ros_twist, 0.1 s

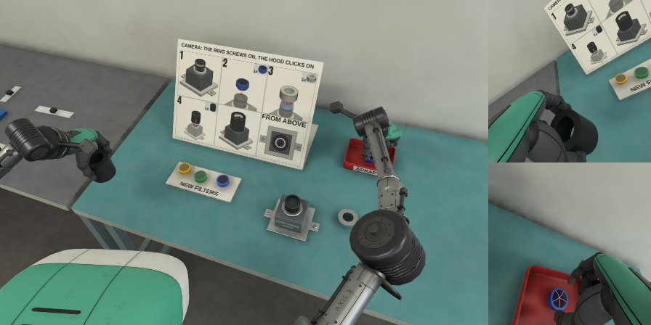R 723 -521 847, 0 -1 -100, 74 -67 1, 28, tips 15 17 124, 15 76 125, 6 43 74, -10 40 66, -21 39 59. L 595 179 972, 0 0 -100, -99 17 0, 49, tips 15 -13 124, 24 -78 125, 7 -77 126, -10 -43 56, -22 -42 51. Camera 30 -218 1636, 64 5 -77, 1 -100 -6

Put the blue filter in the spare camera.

right_twist: {linear: {x: -0.041, y: 0.058, z: 0.154}, angular: {x: -0.08, y: 0.00, z: 0.17}}
right_gripper: {position: 0.028}
right_thumb: {thumb_x: 0.000, thumb_y: 0.000, thumb_z: 0.000}
right_index: {index_x: 0.000, index_y: 0.000, index_z: 0.000}
right_middle: {middle_x: 0.000, middle_y: 0.000, middle_z: 0.000}
right_ring: {ring_x: 0.000, ring_y: 0.000, ring_z: 0.000}
right_little: {little_x: 0.000, little_y: 0.000, little_z: 0.000}
left_twist: {linear: {x: 0.000, y: 0.000, z: 0.000}, angular: {x: 0.00, y: 0.00, z: 0.00}}
left_gripper: {position: 0.034}
left_thumb: {thumb_x: 0.000, thumb_y: 0.000, thumb_z: 0.000}
left_index: {index_x: 0.000, index_y: 0.000, index_z: 0.000}
left_middle: {middle_x: 0.000, middle_y: 0.000, middle_z: 0.000}
left_ring: {ring_x: 0.000, ring_y: 0.000, ring_z: 0.000}
left_little: {little_x: 0.000, little_y: 0.000, little_z: 0.000}
